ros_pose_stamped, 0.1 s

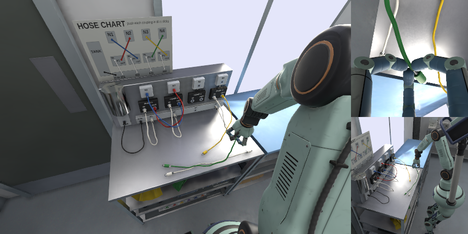R 375 -235 112, 13 -10 -99, 99 -7 14, 6, tips 0 -11 131, 10 6 132, -9 4 131. Base. Head -15 45. Camera 50 189 696, 68 -18 -71, -26 -97 0
pose: {position: {x: 0.3752, y: -0.2346, z: 0.1120}, orientation: {x: 0.732, y: 0.676, z: 0.017, w: 0.081}}
gripper: {position: 0.0062}
thumb: {thumb_x: 0.0000, thumb_y: -0.0114, thumb_z: 0.1312}
index: {index_x: 0.0101, index_y: 0.0061, index_z: 0.1316}
middle: {middle_x: -0.0093, middle_y: 0.0037, middle_z: 0.1308}
base: {forward: 0.0000, left: 0.0000, turn_left: 0.000}
head: {pan: -0.262, tilt: 0.784}

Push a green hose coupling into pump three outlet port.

pose: {position: {x: 0.3920, y: -0.2042, z: 0.1280}, orientation: {x: 0.624, y: 0.776, z: 0.033, w: 0.085}}
gripper: {position: 0.0000}
thumb: {thumb_x: 0.0000, thumb_y: -0.0070, thumb_z: 0.1283}
index: {index_x: 0.0024, index_y: 0.0014, index_z: 0.1265}
middle: {middle_x: -0.0023, middle_y: 0.0019, middle_z: 0.1267}
base: {forward: 0.0001, left: 0.0000, turn_left: 0.000}
head: {pan: -0.264, tilt: 0.784}
